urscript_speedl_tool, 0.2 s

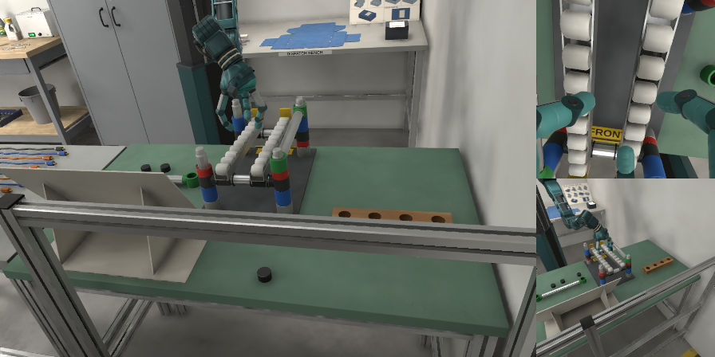R -115 463 1010, 0 100 0, -82 0 57, 66, tips 0 -41 152, 36 21 152, -36 21 153. Base. Camera 664, -6 54 84, 99 11 0

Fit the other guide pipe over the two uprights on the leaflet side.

speedl(in_tool([0.126, 0.240, 0.046, -0.02, -0.02, 0.96]), a=5)
rq_move(141)
set_thumb([0.000, 0.000, 0.000])
set_index([0.000, 0.000, 0.000])
set_middle([0.000, 0.000, 0.000])
set_base([0.000, 0.000, 0.00])
